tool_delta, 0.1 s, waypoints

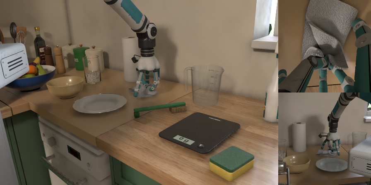R 25 358 1092, 0 100 0, 96 0 -27, 7, tips 0 1 143, 90 -29 145, 4 13 149, -14 13 140, -100 -33 140. Camera 390, -2 32 95, 100 5 0

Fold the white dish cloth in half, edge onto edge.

R500503502500500502503t500503492i509498495m494484487r505500500l497499498
